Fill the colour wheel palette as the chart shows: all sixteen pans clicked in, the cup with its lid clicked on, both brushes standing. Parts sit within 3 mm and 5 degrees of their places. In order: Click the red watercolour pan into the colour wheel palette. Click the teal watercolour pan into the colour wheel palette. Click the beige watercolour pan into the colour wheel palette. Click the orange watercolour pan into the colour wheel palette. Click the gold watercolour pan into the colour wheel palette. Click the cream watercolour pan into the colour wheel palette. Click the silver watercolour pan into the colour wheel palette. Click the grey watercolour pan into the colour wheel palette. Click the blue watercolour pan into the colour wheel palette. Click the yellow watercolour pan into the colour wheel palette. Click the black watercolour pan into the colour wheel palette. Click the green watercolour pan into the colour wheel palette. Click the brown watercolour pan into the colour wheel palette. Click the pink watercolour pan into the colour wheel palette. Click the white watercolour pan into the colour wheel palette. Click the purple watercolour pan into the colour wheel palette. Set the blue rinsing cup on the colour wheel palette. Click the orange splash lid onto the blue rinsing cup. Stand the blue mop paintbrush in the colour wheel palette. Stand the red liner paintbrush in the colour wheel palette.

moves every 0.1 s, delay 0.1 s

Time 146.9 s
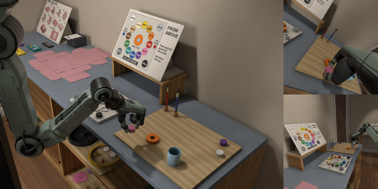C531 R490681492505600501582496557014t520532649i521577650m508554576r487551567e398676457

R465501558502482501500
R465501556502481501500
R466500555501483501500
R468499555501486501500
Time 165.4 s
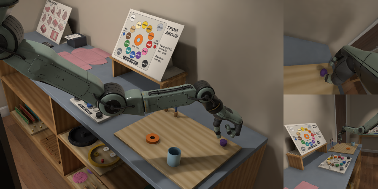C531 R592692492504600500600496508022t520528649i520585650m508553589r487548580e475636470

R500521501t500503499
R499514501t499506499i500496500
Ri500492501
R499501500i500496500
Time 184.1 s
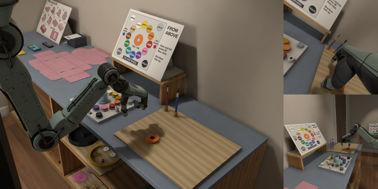C531 R496682518502600502586497550049t519510649i519603650m508552590r487548579e409674464

R534510460498511499500
R528511468499506499500
R519513479499503499500
R510514489499502499500
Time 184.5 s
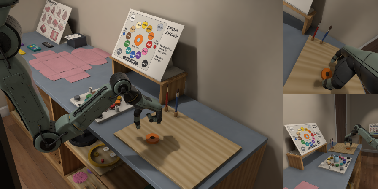C531 R511686501502600501594497535049t519510649i519603650m508552590r487548579e414674462

R504509496
hold
hold
hold
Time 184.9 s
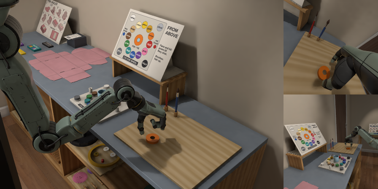C531 R514690498503600501594497534049t519510649i519603650m508552590r487548579e413674462

hold
R501512500
R501522500
R500524499
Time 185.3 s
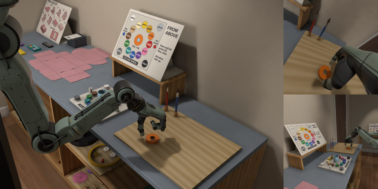C531 R514693498503600500594497534049t519510649i519603650m508552590r487548579e412674461

R500520500t500502500i500499500
R500513500t500506500i500496500
R500506500t500509500i500492500
Rt500511500i500490500
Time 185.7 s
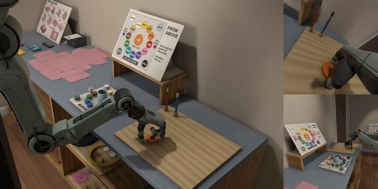C531 R514700498503600500594497534046t519511649i519600650m508552590r487548579e409675460

R500502500t500512500i500489500
Rt500511500i500495500
Rt501500500i500499500
Rt501509499i501490499m500500498r500500499
R501501500t502519497i503480496m500499496r500500496
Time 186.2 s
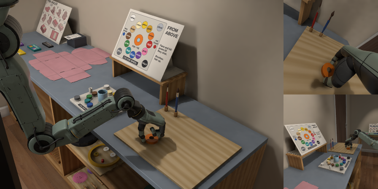C531 R514700498503600500594497534036t519517649i519592650m508552590r487548579e409675460

R500495501t502527495i503475494
R500487501m500500496r500500496
R501477501t502528495i503475494m500500496r500500497
R501471500m500500496r500500497
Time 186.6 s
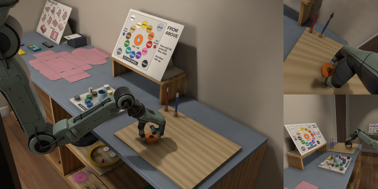C531 R514698498503600500594497534033t519518649i519589650m508552585r487548575e410674461

R501473500m500500496r500501497
R502479500
R501488500t502525495i504476495m500500496r500501497
hold
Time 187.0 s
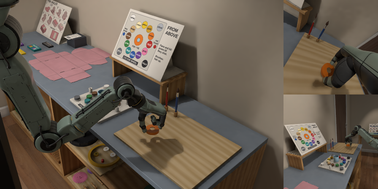C531 R514687498504600500594497534033t519518649i519589650m508552580r487549571e415673462

Rt502524496i503477495m500501497r500501497
Ri503477495
R499499501t502523496i503478495m500502499r500502499
R494493507500499500500t502522496m500501499r500502499
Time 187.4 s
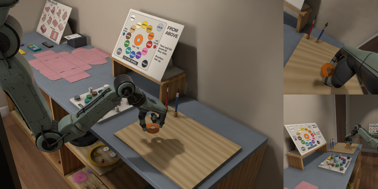C531 R514686498503600500594497534033t519519649i520589650m508553576r487550568e416673462

R487486515500498500500
R475485528500497500500
R465488540500495500500
R461490546500488501500
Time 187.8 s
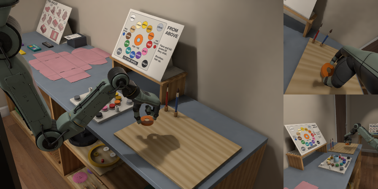C531 R506680507504600500593496537034t519519649i520589650m508554576r487552567e415673464

R461492548500481501500
R461493549501479501500
R460492550501481501500
R460492550501483501500
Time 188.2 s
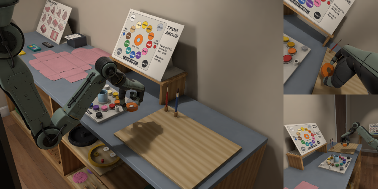C531 R488677528503600501580497560034t519519649i520589650m508554576r487552567e411674467

R460494549500484501500
R459496549500483501500
R459498550501481501500
R461500549501482501500
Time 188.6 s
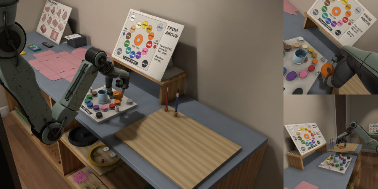C531 R469674549503600501562497578034t519519649i520589650m508554576r487552567e410673473

R463502547501484501500
R468504542501489501500
R474507535502495501500
R483510523502497500500
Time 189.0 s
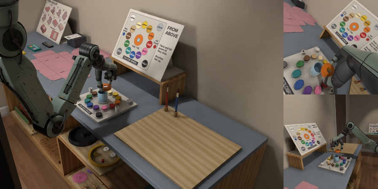C531 R453675569502600501546498589034t519519649i520589650m508554576r487552567e410672480

R491512512501497500500
R497508504
hold
R500500500
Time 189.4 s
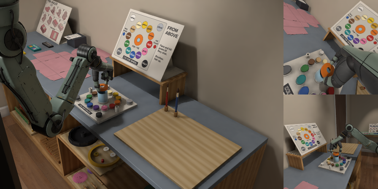C531 R450679573502600502543497590034t519519649i520589650m508554576r487552567e408672481

hold
hold
hold
R500508500
R500515499
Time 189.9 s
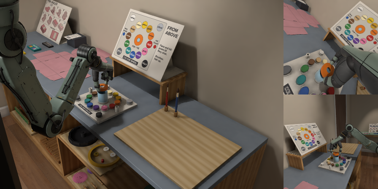C531 R450680573502600503543497590034t519519649i520589650m508554576r487552567e408672481

R499514499
R499510500
R500508500
R500507500
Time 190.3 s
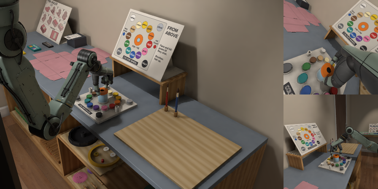C531 R449685573502600503543497590034t519519649i520589650m508554576r487552567e406673478

R500506500
R500506500
R500508500t502524496
R499509500
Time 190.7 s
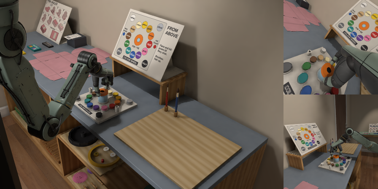C531 R450687573502600503543496590034t519518649i520589650m508554576r487552567e406673477

R499509500t503526496i503476495
hold
hold
R500505500t502514498i502488498
R500502500t500501500i501500500
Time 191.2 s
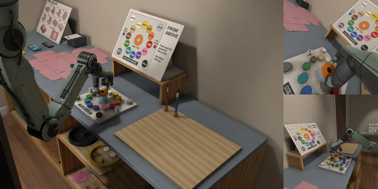C531 R449687573502600503543496590034t519518649i519589650m508554576r487552567e406673476

R500501500t500499500i500501500
R500500500
Rt500499500i500501500
hold
R500500500t500496500i500505500m500500501r500500501
R500497500t501493500i500509500m500499506r500498505
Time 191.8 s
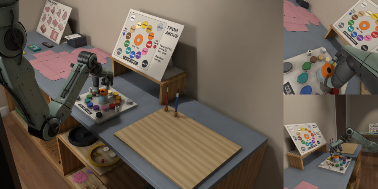C531 R449687573502600503543497590038t519515649i520592650m508554576r487552567e406673477

R501489500t501496500i500507500m500498509r500499506
R501480500t501500500m500498509r500499506
R501477500t500502500m500500507r500499506
R500479500m500501505r500498505
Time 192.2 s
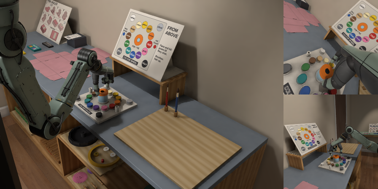C531 R450682573502600503543496590046t520511649i520600650m508552584r487551573e407672479

R500487500r500498504
hold
Rr500500502
Rr500500501
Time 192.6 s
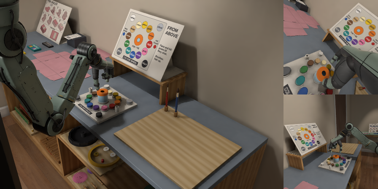C531 R450676573502600503543497590045t519512649i520600650m508553589r487548579e409671482

hold
Rt500498501i501504501m499500505
Rt500490501i504512501m498506526
Rt500482500i506516501m498533551
Rt501482499i509519498m501563551
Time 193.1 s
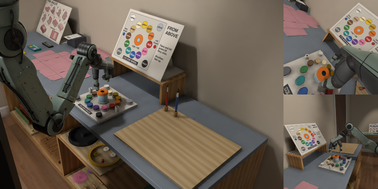C531 R450677573502600503543497590057t519506650i523609651m506554608r487548580e409671482

Rt500485498i504509499m501558530
Ri504507499m501540508
Rm501518500
hold
